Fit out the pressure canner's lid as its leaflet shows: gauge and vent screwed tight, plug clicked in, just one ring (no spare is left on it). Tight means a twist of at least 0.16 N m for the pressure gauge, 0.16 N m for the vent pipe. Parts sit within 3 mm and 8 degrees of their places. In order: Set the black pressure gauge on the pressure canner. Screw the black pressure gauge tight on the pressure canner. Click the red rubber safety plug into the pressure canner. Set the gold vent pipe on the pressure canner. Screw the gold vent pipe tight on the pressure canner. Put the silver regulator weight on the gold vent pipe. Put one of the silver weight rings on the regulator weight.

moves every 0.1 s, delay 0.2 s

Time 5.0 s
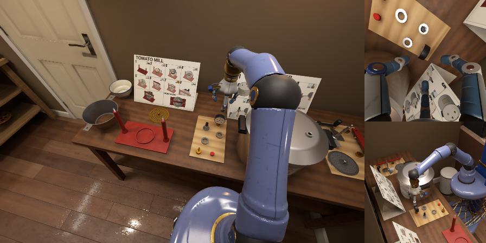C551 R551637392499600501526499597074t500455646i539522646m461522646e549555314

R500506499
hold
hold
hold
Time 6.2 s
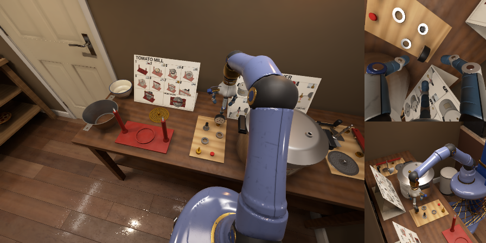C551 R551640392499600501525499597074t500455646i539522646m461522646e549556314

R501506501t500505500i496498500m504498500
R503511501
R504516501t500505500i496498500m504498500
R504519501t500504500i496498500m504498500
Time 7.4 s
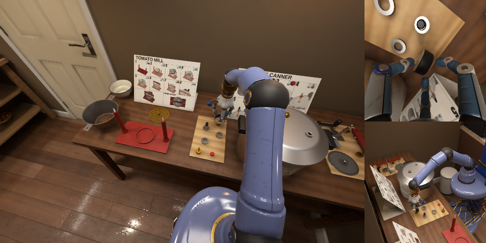C551 R553662393499600501526499597054t500465647i530518646m470518646e551563320

R499508500
hold
hold
hold
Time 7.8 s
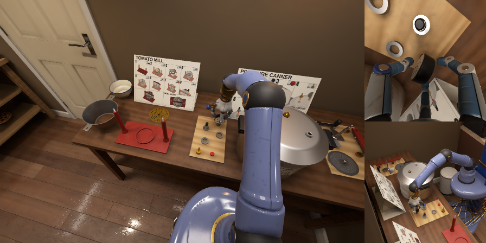C551 R553666393499600501526499597056t500464647i531518647m469518647e551565321

Rt500506500i495497500m505497500
hold
Rt500506500i495497500m505497500
Rt500506500i495497500m505497500
Rt500506500i495497500m505497500
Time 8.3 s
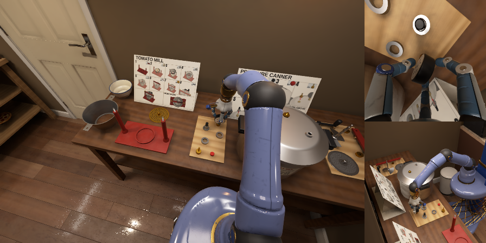C551 R553666393499600501526499597045t500470647i527516647m473516647e551564321

Rt500506500i495497500m505497500
Rt500506500i495497500m505497500
Rt500501500i495497500m501499500
Rt500500499i495496499
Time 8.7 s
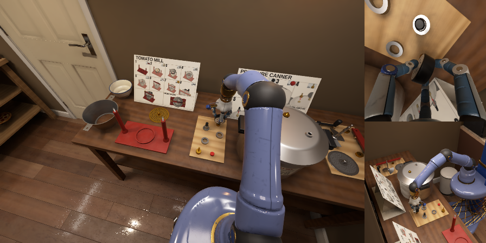C551 R553666393499600501526499597034t500476647i522513647m478513647e551564321

Ri494496499
Rt500504499i498498499m503498499
Rt500508497i495496497m507495497
Rt500511496i492494495m511493495
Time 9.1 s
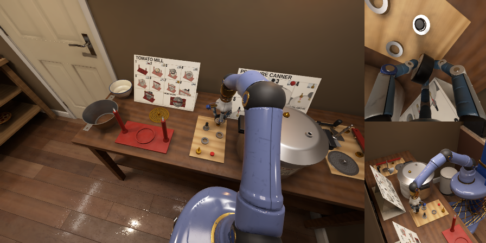C551 R553666393499600501526499597032t500475647i518512647m479513647e551564321

Rt500511496i491493495
Rm506494497
Ri496493497m503494498
Ri494493496m506494497
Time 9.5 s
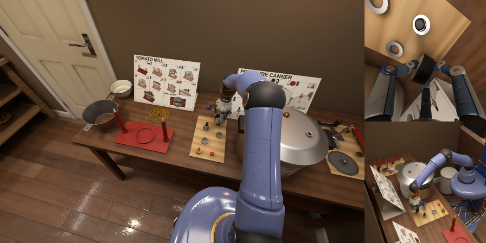C551 R553666393499600501526499597025t500476647i514511645m485511645e551564321

hold
hold
hold
hold
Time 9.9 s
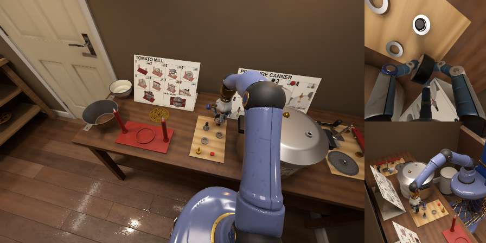C551 R553666393499600501526499597023t500476647i513511645m486511644e551565321

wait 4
Ri495493497m503494497
hold
hold
R500498500t500512495i494492496m504493497
R500497500m505493497
R500495500i493493496m506493497
R500493500
R500491500
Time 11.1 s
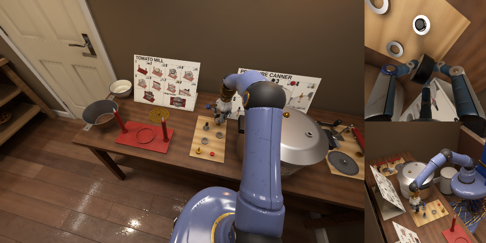C551 R553665393499600501526499597023t500476647i513511645m486511644e551564321

R500488499
R500485499500499500500i496492497
R501483499500497500500
R501481499500493500500
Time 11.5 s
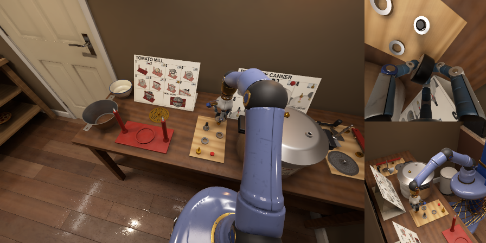C551 R553661392499600501526499597022t500476647i511511644m487511644e550562319

R500478499500489500500
R500474499500486500500
R501471498500483500500
R500469497500482500500
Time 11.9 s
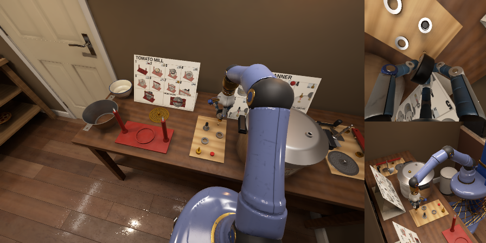C551 R553652392499600502513499599022t500476647i511511644m487511644e551558316

R499469496500481500500
R500469497499481500500
R503469497499481500500
R504468496500481500500i495493497
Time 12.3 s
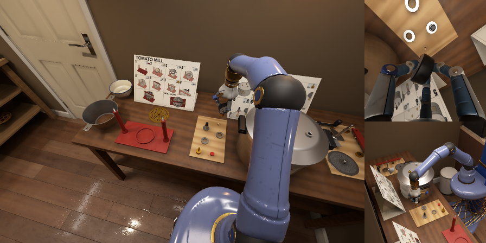C551 R553639390499600502485498599022t500476647i511511644m487511644e552554312

R503467495500481500500
R504469494499482500500
R507471494499482500500
R508471493500481500500
